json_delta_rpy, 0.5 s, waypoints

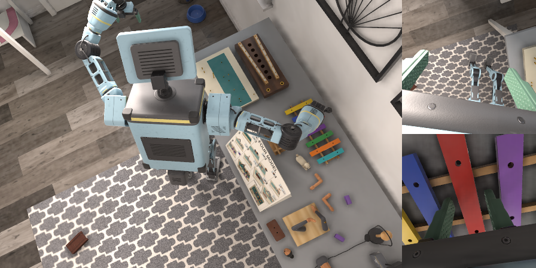R 147 -720 21, 0 0 -100, -85 -52 0, 44. L 544 286 408, 0 0 -100, 0 -100 0, 110. Base. Camera -532 -401 1926, 29 15 -95, 9 -99 -12

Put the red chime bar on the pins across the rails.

{"right": {"position": {"x": 0.0, "y": 0.0, "z": 0.9}, "grip": 0.16}, "left": {"position": {"x": -0.1, "y": 0.0, "z": 0.0}}}
